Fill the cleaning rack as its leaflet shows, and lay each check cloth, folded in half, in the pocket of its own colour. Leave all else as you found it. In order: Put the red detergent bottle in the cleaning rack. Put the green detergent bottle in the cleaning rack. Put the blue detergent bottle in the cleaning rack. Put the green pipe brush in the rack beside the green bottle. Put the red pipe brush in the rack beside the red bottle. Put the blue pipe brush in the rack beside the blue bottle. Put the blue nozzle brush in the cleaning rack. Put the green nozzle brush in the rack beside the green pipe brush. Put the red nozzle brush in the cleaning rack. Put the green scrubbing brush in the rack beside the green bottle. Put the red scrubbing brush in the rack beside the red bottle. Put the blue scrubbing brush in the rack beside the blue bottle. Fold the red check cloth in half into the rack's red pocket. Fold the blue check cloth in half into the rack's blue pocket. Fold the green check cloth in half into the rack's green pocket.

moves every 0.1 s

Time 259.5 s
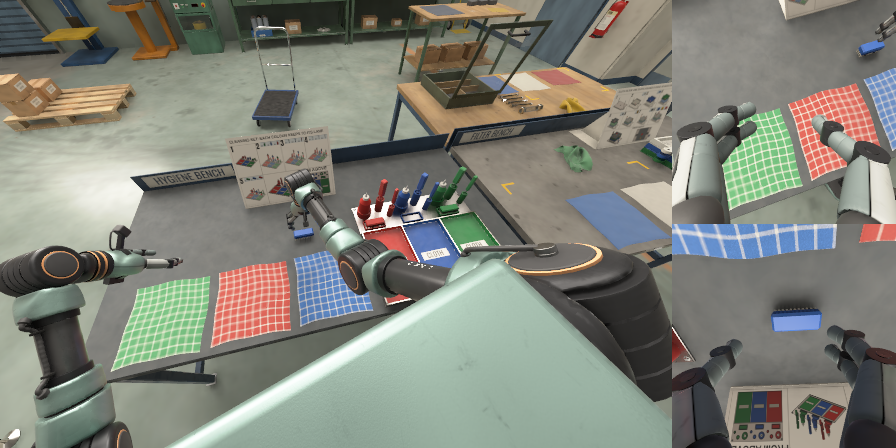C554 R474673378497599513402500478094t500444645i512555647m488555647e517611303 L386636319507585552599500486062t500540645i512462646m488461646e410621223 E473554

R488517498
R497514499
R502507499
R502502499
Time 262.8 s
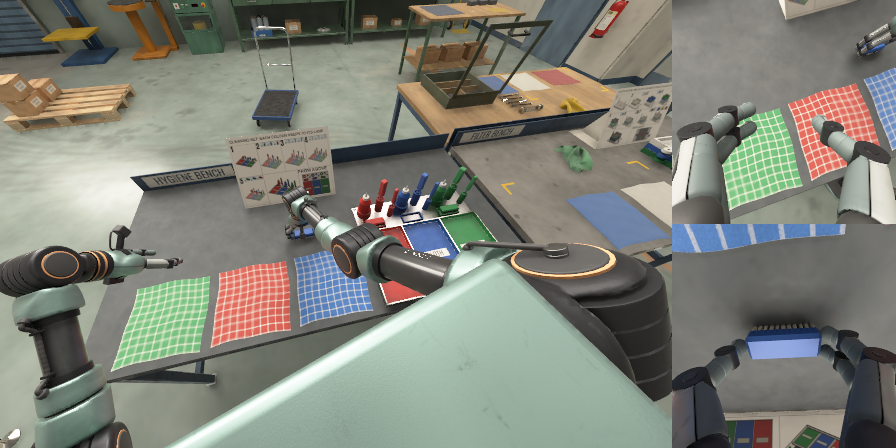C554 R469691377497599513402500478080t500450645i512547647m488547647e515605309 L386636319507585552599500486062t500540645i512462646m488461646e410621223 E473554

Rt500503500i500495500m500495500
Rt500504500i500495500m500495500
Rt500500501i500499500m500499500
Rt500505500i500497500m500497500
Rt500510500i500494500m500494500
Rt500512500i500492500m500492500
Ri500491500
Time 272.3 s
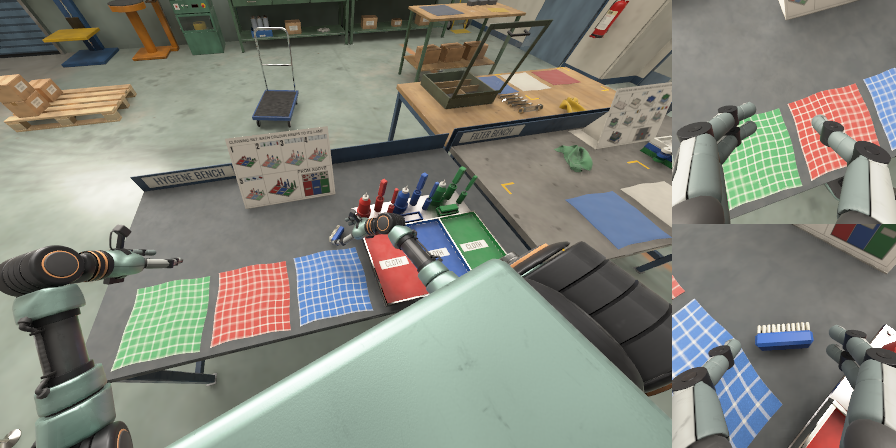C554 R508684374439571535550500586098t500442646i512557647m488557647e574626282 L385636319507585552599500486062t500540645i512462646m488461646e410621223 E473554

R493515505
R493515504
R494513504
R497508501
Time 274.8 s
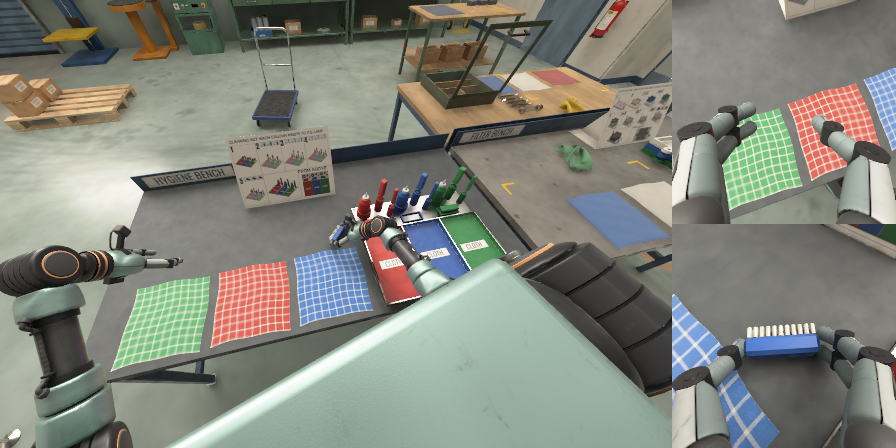C554 R505692377439571536550500586075t500451645i512543646m488544647e568627284 L386636319507585552599500486062t500540645i512462646m488461646e410621223 E473554

R500491499
R501483499
R503477499502498498500
R505476498505496496500
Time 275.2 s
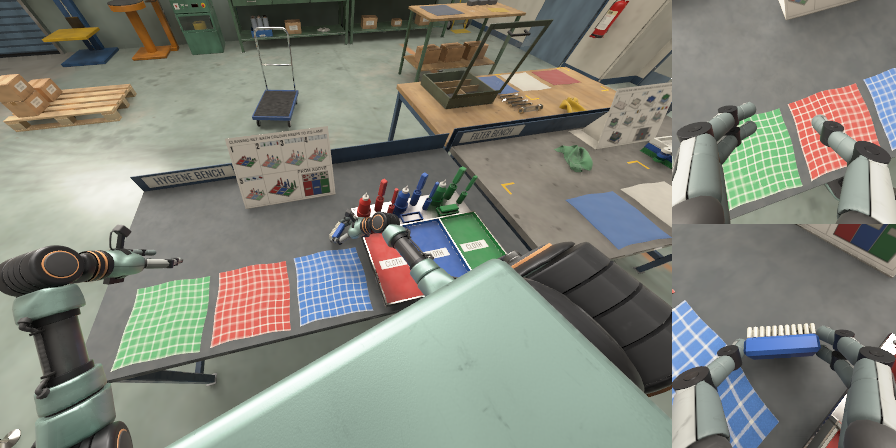C554 R505685376439571536549498587075t500451645i512543646m488544647e570627284 L386636319507585552599500486062t500540645i512462646m488461646e410621223 E473554

R506482496507494494500
R508488495509493492500
R509492496509493491500
R509493496509493491500
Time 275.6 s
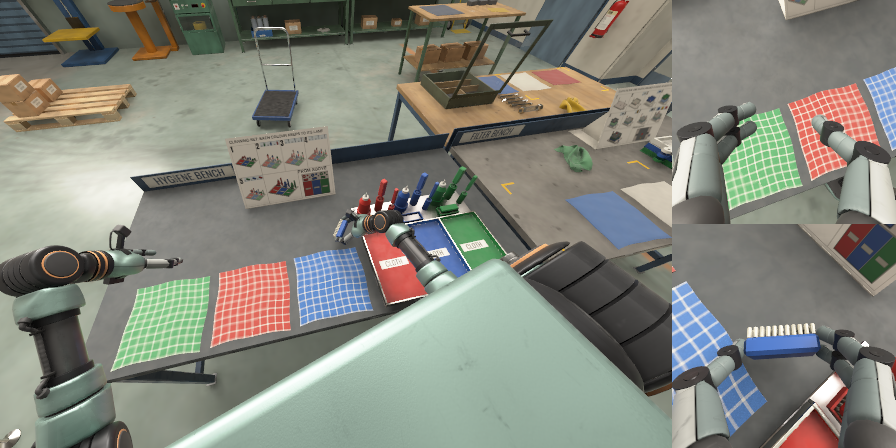C554 R509680375444573539539481590075t500451645i512543646m488544647e574627281 L385636319507585552599500486062t500540645i512462646m488461646e410621223 E473554

R509493496509493492500
R509493495509492492500
R509492496509492491500
R509492496509492491500
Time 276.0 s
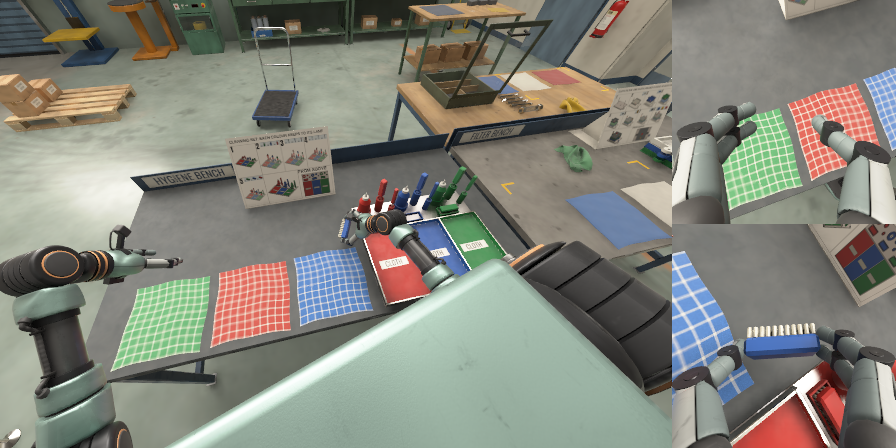C554 R512678374449575543525465590075t500451645i512543646m488544647e577626278 L385636319507585552599500486062t500540645i512462646m488461646e410621223 E473554

R509493496509492491500
R509493496508492491500
R509493495508492491500
R509493496508492490500
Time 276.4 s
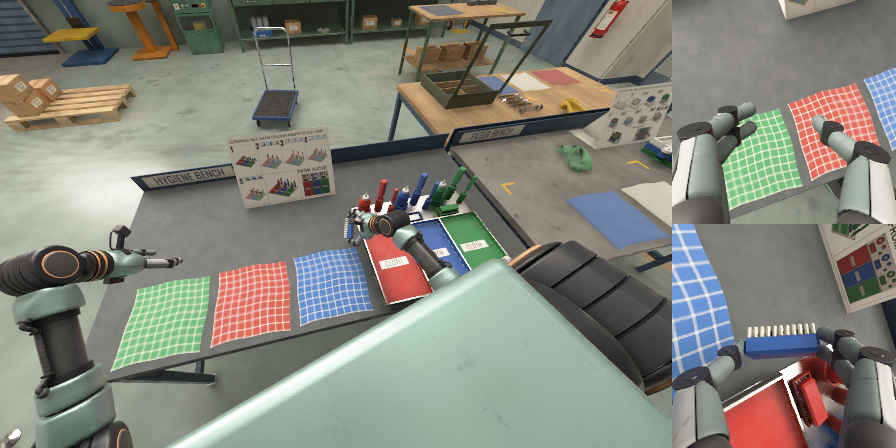C554 R516675372454576546508452587075t500451645i512543646m488544647e581625276 L385636319507585552599500486062t500540645i512462646m488461646e410621223 E473554

R512495498508492490500
R515496500508492491500
R517497501507492491500
R518497501507492490500
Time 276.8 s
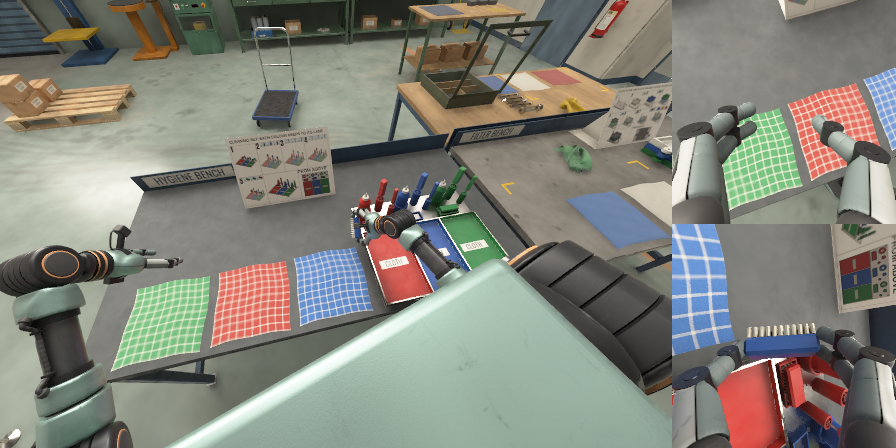C554 R523674373459577549490442581075t500451645i512543646m488544647e586624275 L385636319507585552599500486062t500540645i512462646m488461646e410621223 E473554

R518498501507491490500
R518498502507491491500
R519498502507492491500
R519498502507492490500
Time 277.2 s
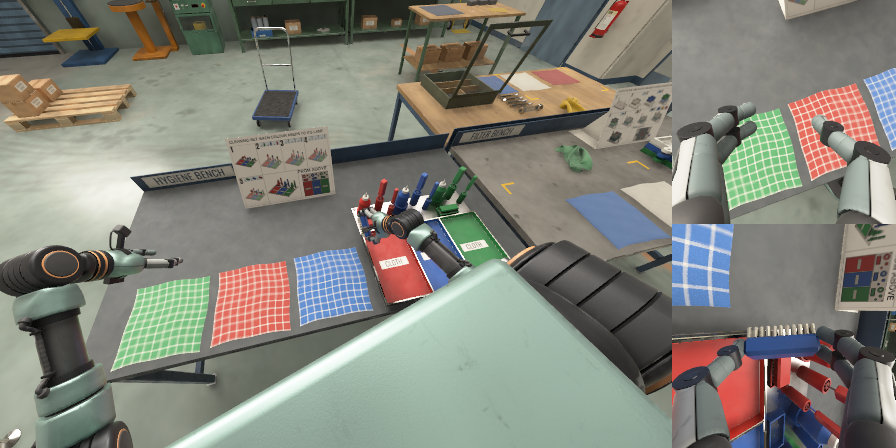C554 R531673374464577552472437573075t500451645i512543646m488544647e592620275 L385636319507585552599500486062t500540645i512462646m488461646e410621223 E473554

R519498501507491490500
R518498501507491490500
R518498502507491490500
R517498502506492491500
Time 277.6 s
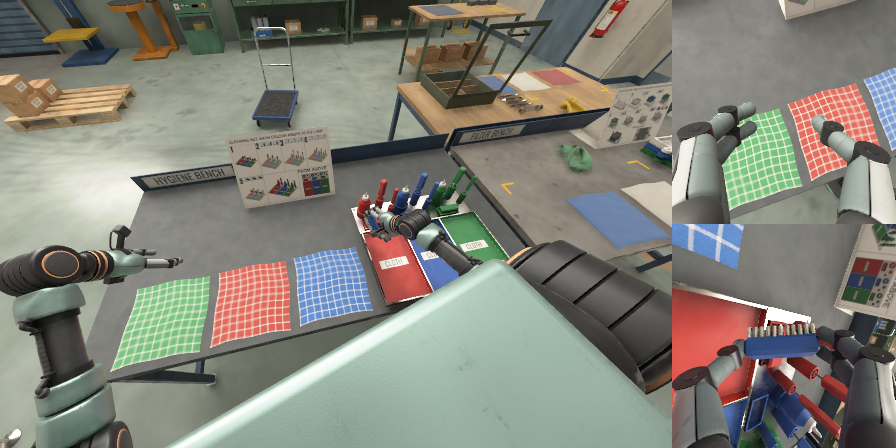C554 R538673375468577556453436561075t500451645i512543646m488544647e598616276 L385636319507585552599500486062t500540645i512462646m488461646e410621223 E473554

R511498500503495494500
hold
hold
hold
R507498500503497496500
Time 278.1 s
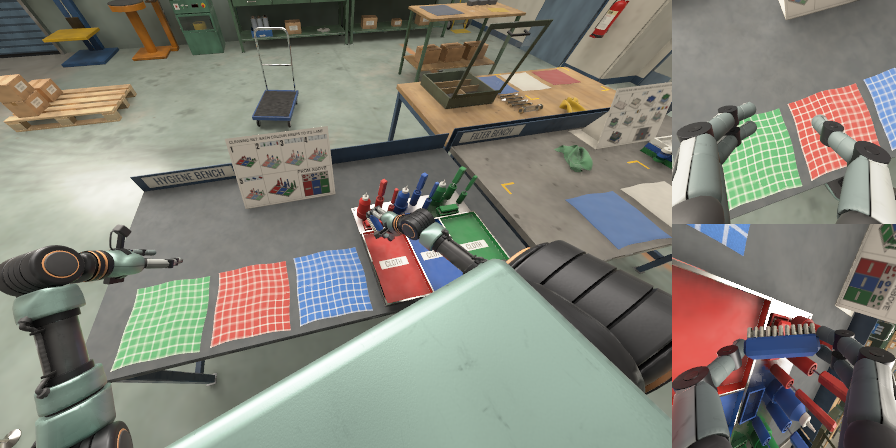C554 R540673375469577556449437558075t500451645i512543646m488544647e600615276 L385636319507585552599500486062t500540645i512462646m488461646e410621223 E473554

R515498502505493492500
R519498502506491490500
R519498502506491490500
R518498501506491490500
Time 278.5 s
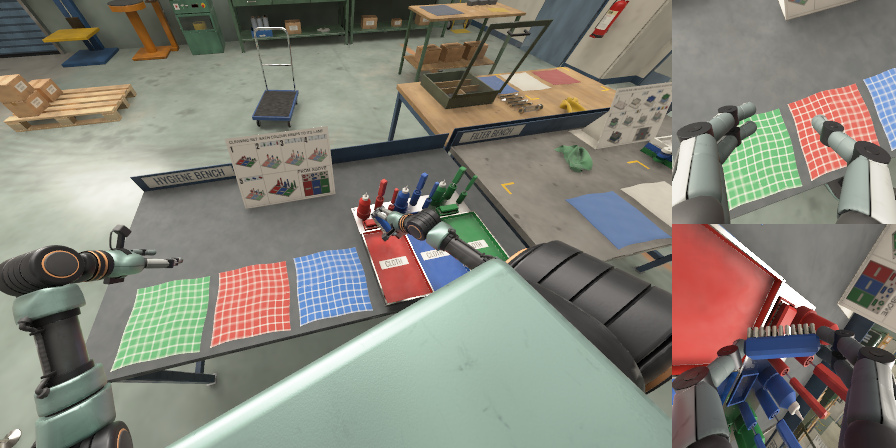C554 R547672377472576559435440547075t500451645i512543646m488544647e605610277 L385636319507585552599500486062t500540645i512462646m488461646e409621223 E473554

R518498501506491490500
R518498501505491490500
R518498502505491489500
R518498502505491489500
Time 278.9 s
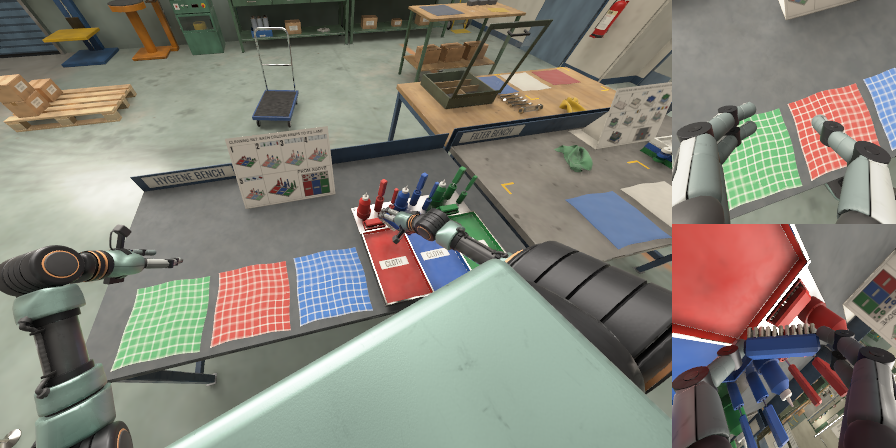C554 R555672378476575561421448532075t500451645i512543646m488544647e610605278 L385636319507585552599500486062t500540645i512462646m488461646e410621223 E473554

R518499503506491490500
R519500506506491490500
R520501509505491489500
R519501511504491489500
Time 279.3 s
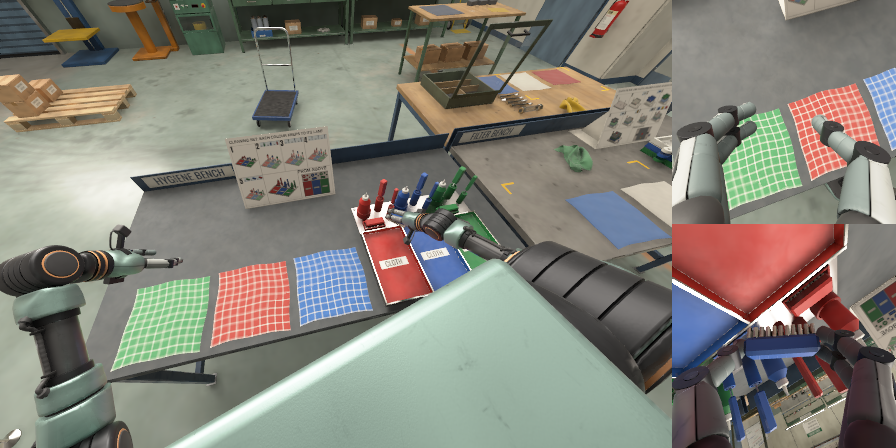C554 R562672380478574563411458519075t500451645i512543646m488544647e613601279 L385636319507585552599500486062t500540645i512462646m488461646e409621223 E473554

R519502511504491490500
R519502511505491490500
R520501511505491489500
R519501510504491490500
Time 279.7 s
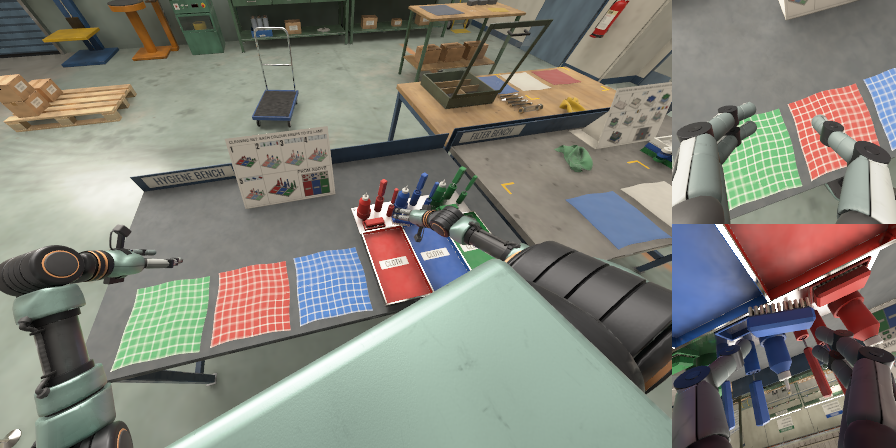C554 R572674386481573566404474502062t500459645i512538646m488537646e614599282 L385636319507585552599500486062t500540645i512462646m488461646e409621223 E473554

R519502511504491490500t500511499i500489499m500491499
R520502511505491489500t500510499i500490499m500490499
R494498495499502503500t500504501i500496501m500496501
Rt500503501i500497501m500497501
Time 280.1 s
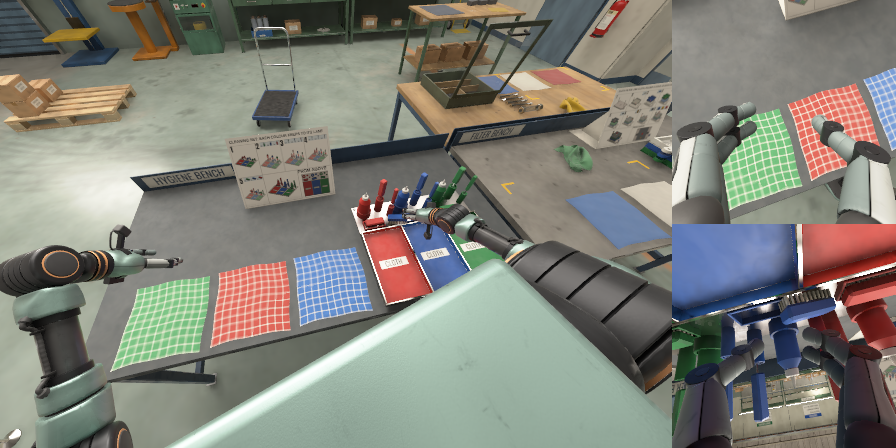C554 R576675389482572567402481493041t500470645i512528645m488528645e614599283 L385636319507585552599500486062t500540645i512462646m488461646e409621223 E473554

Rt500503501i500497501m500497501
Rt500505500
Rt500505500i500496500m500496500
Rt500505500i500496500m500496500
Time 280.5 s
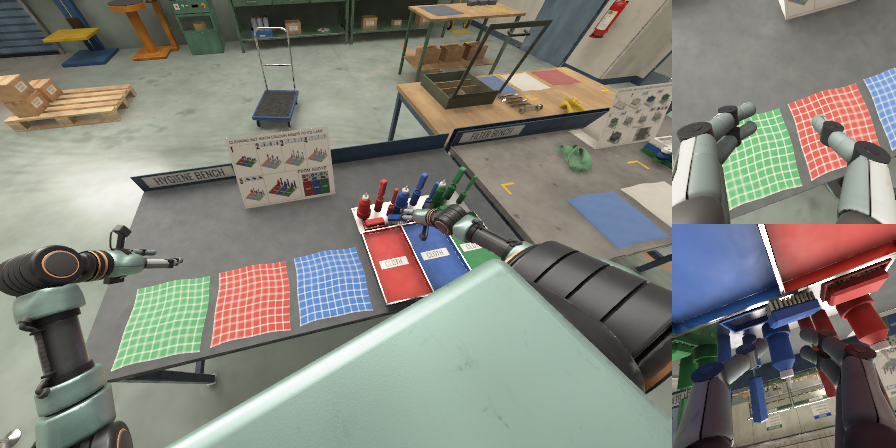C554 R574674388481573566402478496034t500474645i512525646m488525646e614599282 L385636319507585552599500486062t500540645i512462646m488461646e410621223 E473554

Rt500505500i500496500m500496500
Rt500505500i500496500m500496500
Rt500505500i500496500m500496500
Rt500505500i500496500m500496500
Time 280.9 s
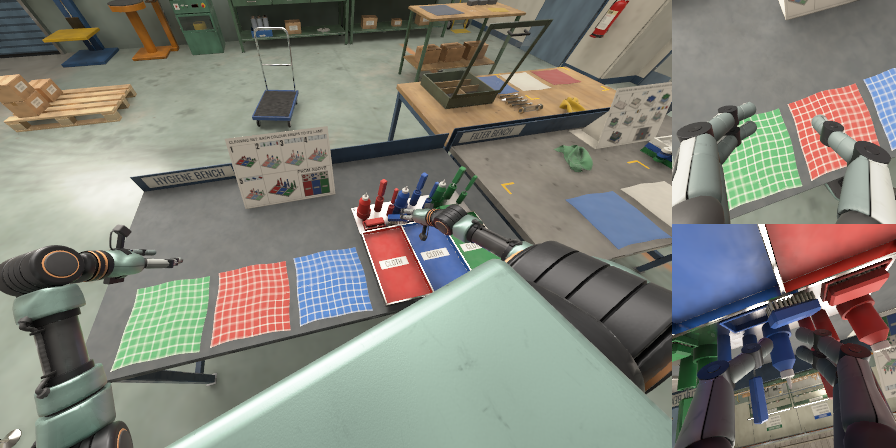C554 R574674388481573566402478496023t500480645i512520646m488520646e614599282 L385636319507585552599500486062t500540645i512462646m488461646e409621223 E473554

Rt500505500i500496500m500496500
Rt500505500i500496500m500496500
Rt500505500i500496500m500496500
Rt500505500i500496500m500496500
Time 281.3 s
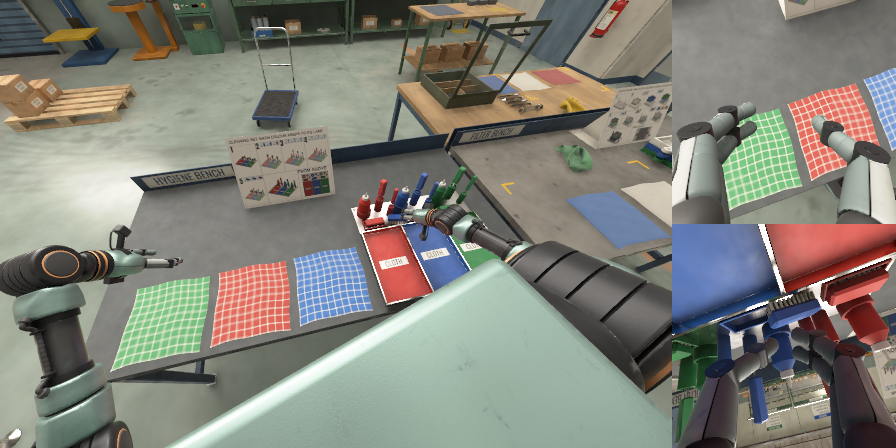C554 R574674388481573566402478496013t500486645i512515646m488516646e614599282 L385636319507585552599500486062t500540645i512462646m488461646e409621223 E473554

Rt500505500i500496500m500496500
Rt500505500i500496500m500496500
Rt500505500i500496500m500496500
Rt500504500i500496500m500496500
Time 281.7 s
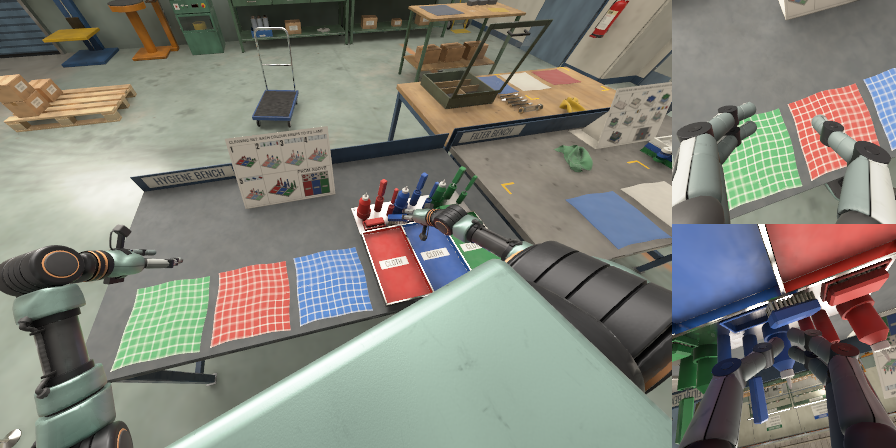C554 R574674388481573566402478496003t500491645i512511646m488512646e614599282 L385636319507585552599500486062t500540645i512462646m488461646e409621223 E473554

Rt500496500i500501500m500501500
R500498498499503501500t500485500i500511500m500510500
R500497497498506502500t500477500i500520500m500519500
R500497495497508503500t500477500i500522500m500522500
